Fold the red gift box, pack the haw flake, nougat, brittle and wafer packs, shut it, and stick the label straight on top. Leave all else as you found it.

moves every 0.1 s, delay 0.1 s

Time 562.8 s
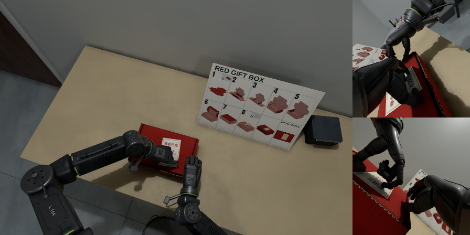C567 R514733298509574566510433574014t513526605i518553605m503553605r490554602l477555592e565736206 L491737300505600500401505514025t513486590i513434591m505463562r492466556l482467550e402685271

hold
hold
R501502500 L501500500
hold
Rt499487501
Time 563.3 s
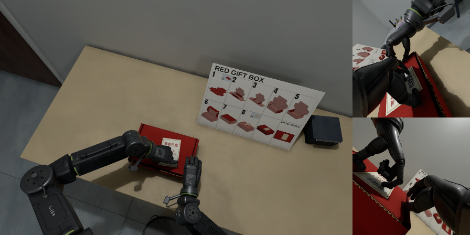C567 R514733298509574566510433574014t513526605i518553605m503553605r490554602l477555592e565736206 L491737300505600500401505514026t514487590i513434591m505463562r492466556l482467550e402685271

R501503500
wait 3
R501503500
R501505500
R501506500
R501506500
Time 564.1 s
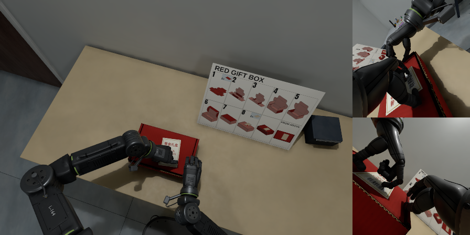C567 R514733298509574566510433574014t513527604i518553605m503553605r490554602l477555592e565736206 L491737300505600500401505514026t514487590i513434591m505463562r492466556l482467550e402685271

R501506501
hold
R501506501
Rt499485502
hold
